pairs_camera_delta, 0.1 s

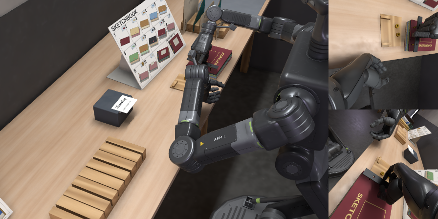R 172 -203 1682, -3 74 67, -46 59 -67, 9, tips 17 30 107, 18 63 108, 6 45 63, -11 43 56, -22 42 51. L 219 -86 1502, 83 1 56, 51 -45 -73, 18, tips 15 -30 125, 21 -64 126, 4 -63 126, -12 -64 122, -27 -66 109. Base. Camera 1016, 0 -75 -66

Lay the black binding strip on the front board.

R: position x=+1 y=+2 z=+2 rotation rx=-0.3 ry=-0.4 rz=-0.7 grip=-9 thumb thumb_x=+0 thumb_y=+7 thumb_z=-3 index index_x=+1 index_y=-7 index_z=-4 middle middle_x=+0 middle_y=-1 middle_z=+1 ring ring_x=+0 ring_y=+0 ring_z=+0 little little_x=+0 little_y=+0 little_z=+0 | L: rotation rx=+0.0 ry=-0.1 rz=+0.1 grip=-1 thumb thumb_x=+0 thumb_y=+0 thumb_z=+0 index index_x=+0 index_y=+0 index_z=+0 middle middle_x=+0 middle_y=-1 middle_z=+0 ring ring_x=+0 ring_y=-1 ring_z=+0 little little_x=+0 little_y=+0 little_z=+0 | base forward=+0 left=+0 turn_left=+0.0
